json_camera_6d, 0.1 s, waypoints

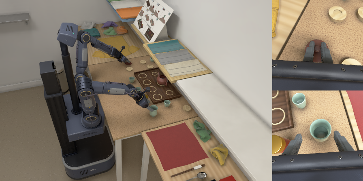R 100 109 1564, 60 49 63, 23 64 -73, 77. L -75 -284 2104, 59 24 77, 57 55 -61, 15. Base. Camera 1993, 3 -76 -65
{"right": {"position": [0.100, 0.109, 1.564], "rotation": [0.763, -0.586, -0.274, 0.234, 0.645, -0.728], "gripper": 0.077}, "left": {"position": [-0.075, -0.284, 2.104], "rotation": [0.572, -0.799, -0.184, 0.571, 0.549, -0.611], "gripper": 0.015}, "base": [0.000, 0.000, 0.000]}

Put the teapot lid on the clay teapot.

{"right": {"position": [0.097, 0.120, 1.564], "rotation": [0.766, -0.578, -0.281, 0.219, 0.646, -0.731], "gripper": 0.077}, "left": {"position": [-0.076, -0.284, 2.103], "rotation": [0.574, -0.799, -0.179, 0.573, 0.548, -0.610], "gripper": 0.012}, "base": [0.000, 0.000, 0.000]}
